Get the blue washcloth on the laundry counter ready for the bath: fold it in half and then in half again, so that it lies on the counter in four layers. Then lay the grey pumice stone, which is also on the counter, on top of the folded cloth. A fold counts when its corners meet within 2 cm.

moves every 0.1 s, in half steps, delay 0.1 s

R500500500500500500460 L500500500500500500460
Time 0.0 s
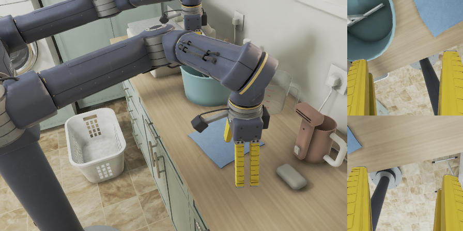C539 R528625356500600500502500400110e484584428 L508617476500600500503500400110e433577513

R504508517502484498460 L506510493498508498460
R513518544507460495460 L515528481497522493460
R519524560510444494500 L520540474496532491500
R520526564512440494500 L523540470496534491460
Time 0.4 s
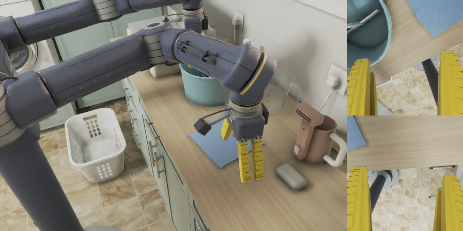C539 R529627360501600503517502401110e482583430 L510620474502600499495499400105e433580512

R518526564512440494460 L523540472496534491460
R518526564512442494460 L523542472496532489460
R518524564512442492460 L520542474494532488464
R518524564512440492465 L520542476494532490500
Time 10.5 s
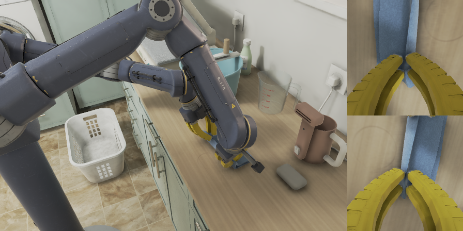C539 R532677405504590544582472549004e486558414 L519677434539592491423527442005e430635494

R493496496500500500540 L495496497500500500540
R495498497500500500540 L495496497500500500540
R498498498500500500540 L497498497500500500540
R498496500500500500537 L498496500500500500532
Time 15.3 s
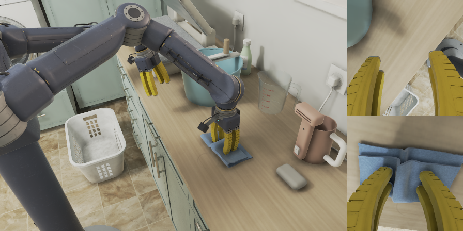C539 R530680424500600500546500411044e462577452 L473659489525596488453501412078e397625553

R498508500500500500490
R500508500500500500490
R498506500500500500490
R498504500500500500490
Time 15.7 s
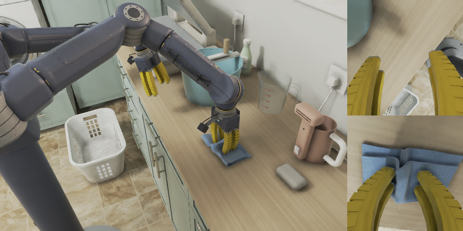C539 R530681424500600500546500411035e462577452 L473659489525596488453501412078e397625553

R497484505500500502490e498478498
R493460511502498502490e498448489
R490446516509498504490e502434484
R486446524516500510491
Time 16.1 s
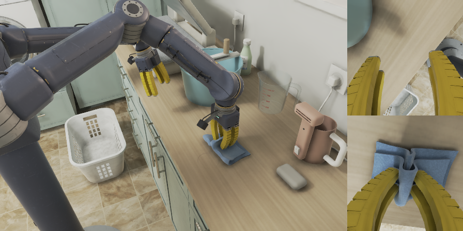C539 R530677426500600501546501411018e461571451 L473659489525596488453501412078e397625553

R485448529524500514494
R484450533529500517494
R482450533531500517500
R485454531529500515500
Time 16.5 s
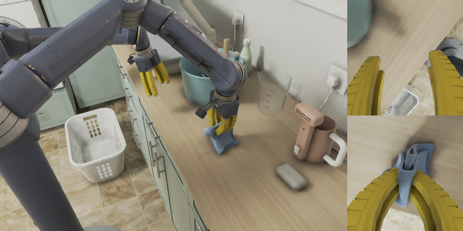C539 R526665432491598517545519413008e463559446 L473659489525596488453501412078e397625553

R489470520518500510500
hold
hold
R500500500502500500500
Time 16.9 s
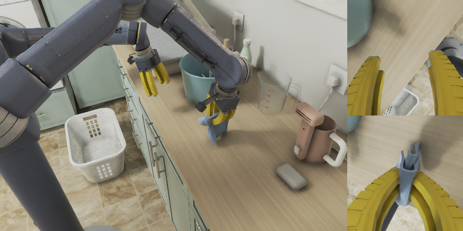C539 R524659436485594530543534416008e466553441 L473659489525596488453501412078e397625553

hold
hold
hold
hold
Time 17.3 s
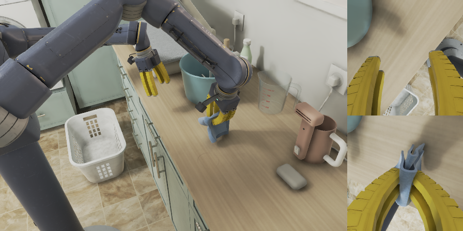C539 R524659436485594531543534417008e466553440 L473659489525596488453501412078e397625553

hold
hold
hold
hold
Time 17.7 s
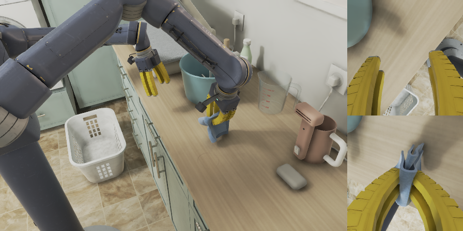C539 R524659436485594531543534417008e466553440 L473659489525596488453501412078e397625553

hold
hold
hold
hold
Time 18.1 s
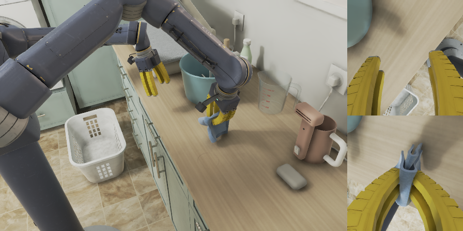C539 R524659436485594531543534417008e466553440 L473659489525596488453501412078e397625553

hold
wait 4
R514490476507500504500
R525482452513500507500e544498451
R530488441513500507500e545516455
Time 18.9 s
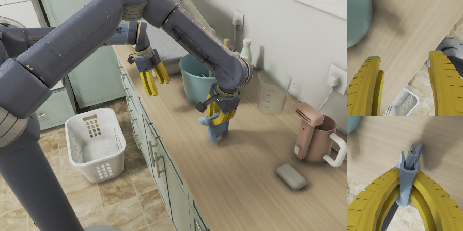C539 R525658435484593532543536417008e468553438 L473659489525596488453501412078e397625552

R526498448511500507500e540532468
R526504450511500507500e538536470
R525508454509500504500e536534469
R514516476506500501500e520526482
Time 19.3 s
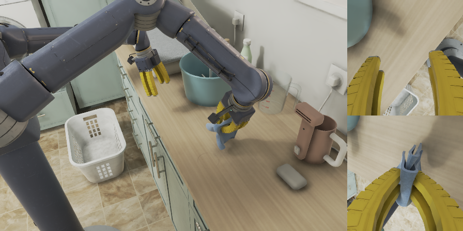C539 R531657423479589540541546421008e477558430 L473659489525596488453501412078e397625553

R500520502
R490524516502500500500
R489524522503500503500
R486524526503500503500
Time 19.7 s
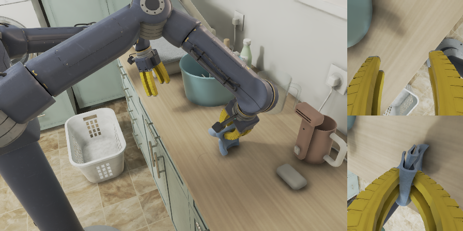C539 R532661421478588543540548422008e480563428 L473659489525596488453501412078e397625553

R485522529504500501500
R485522529504500501500
R486522524503500503500
R493514515
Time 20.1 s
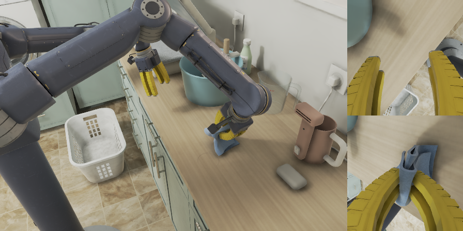C539 R529666427477586545540551424008e479566432 L473659489525596488453501412078e397625553

R497504505502500500500
hold
hold
hold
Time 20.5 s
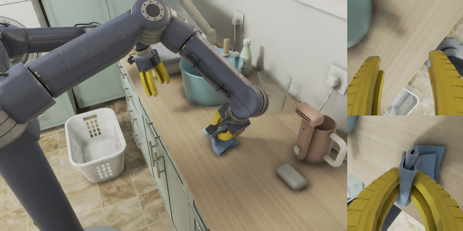C539 R528668429476585546539552424008e478568432 L473659489525596488453501412078e397625553

R504506491
R510514482498500500500e507518497
R511518478497500497500e503528503
R510516482495500497500e501526506
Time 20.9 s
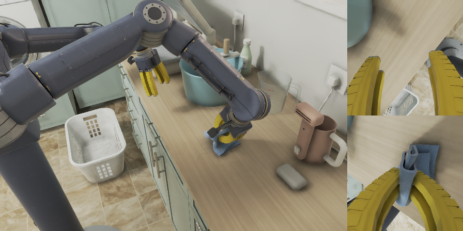C539 R529670426476586545539551424008e479570432 L473659489525596488453501412078e397625553

R510516482493500496500e498522508
R510518484489500493500e495518511
R507520485482500490500
R505522489478500489500
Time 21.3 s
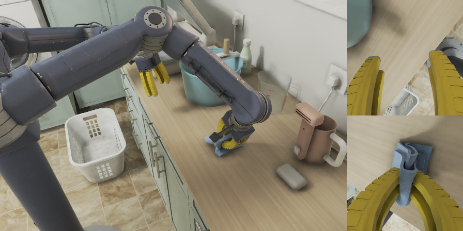C539 R531673422480590539541544420008e479574433 L473659489525596488453501412078e397625553

R503514495484500490500
hold
hold
hold
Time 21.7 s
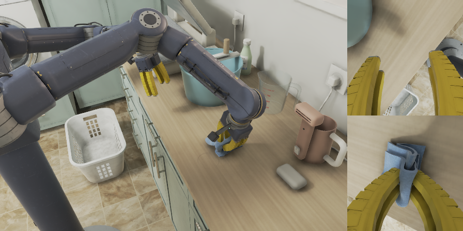C539 R532676421485594531543534417008e475578439 L473659489525596488453501412078e397625552

R493504513
R486506526
R482506533
R482506533498500500500
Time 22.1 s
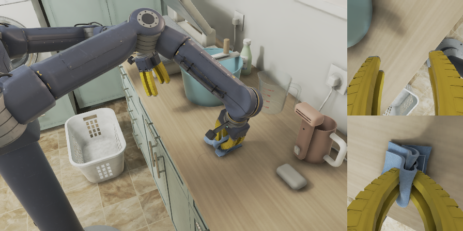C539 R530676425485594531543534417008e473578441 L473659489525596488453501412078e397625553

R483508531496500499500
R485506531496500499500
R484508533497500497500
R485508529495500497500
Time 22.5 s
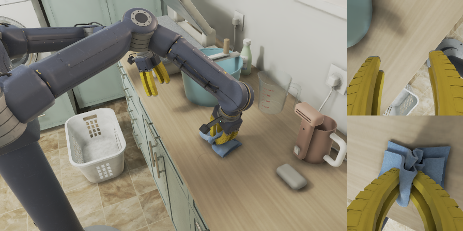C539 R526677432486595528543532416008e467579447 L473659489525596488453501412078e397625552

R490504518
R496500507
hold
hold
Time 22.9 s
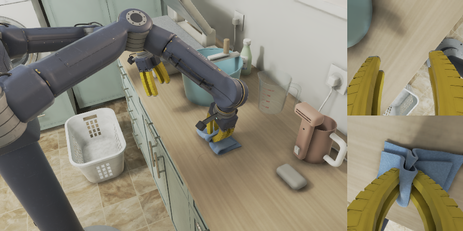C539 R525678435487596526544529415008e463581451 L473659489525596488453501412078e397625553

Re506490493
R500500498e514472485
Re520456476
Re523450470
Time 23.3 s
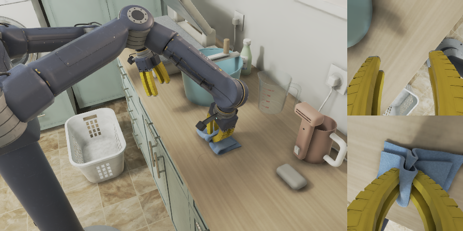C539 R525678435487596526544529415008e464578450 L473659489525596488453501412078e397625553

Re524450466
Re524454465
Re525456463
Re523460460
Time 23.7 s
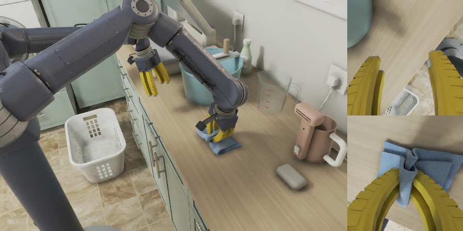C539 R525678435487596526544530415008e469567443 L473659489525596488453501412078e397625553

R500500500498500500500e517470469
R500502498487500495500e493484503
R503506497476500488500e464504539
R503506497471500485500e447518560
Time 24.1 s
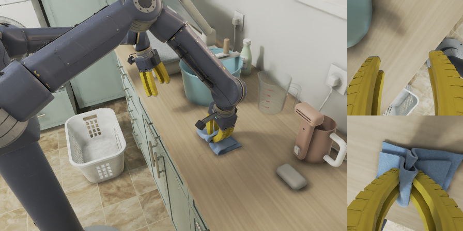C539 R525679435489597520545523413008e472561438 L473659489525596488453501412078e397625553

R503506495471500485500e445526561
R501508494476500486500e456526549
R501510496484500490500e470522532
R502508498491500496500
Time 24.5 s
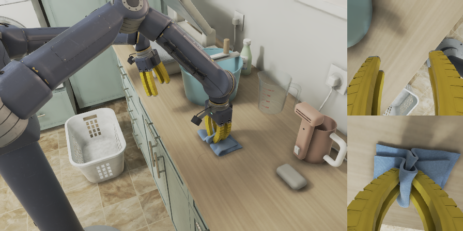C539 R525680434499600501546502411008e462566449 L473659489525596488453501412078e397625552

hold
hold
hold
R498506500500500500540
R498508500500500500540
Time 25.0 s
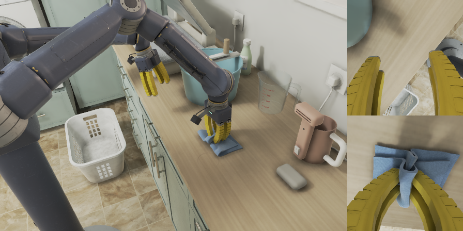C539 R525680434500600499546499411008e460567451 L473659489525596488453501412078e397625553

R500506500500500500540
R500504500500500500540
R500504500500500500540
R498504500500500500540
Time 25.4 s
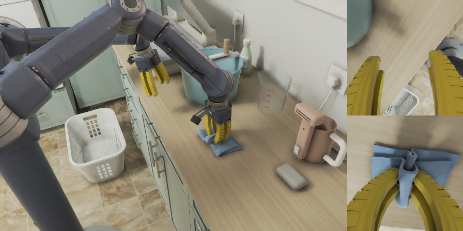C539 R526680434501600499546498411015e460567452 L473659489525596488453501412078e397625553

R498504500500500500540
R498504502500500500535
hold
hold
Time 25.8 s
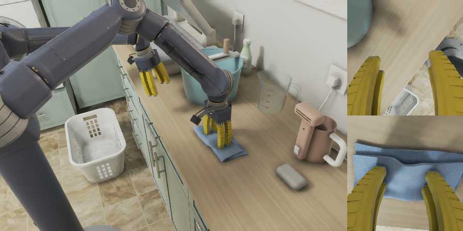C539 R525680434501600498545498411071e459567452 L473659489525596488453501412078e397625553

hold
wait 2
R500500502
R500482502502498502500
R500462502
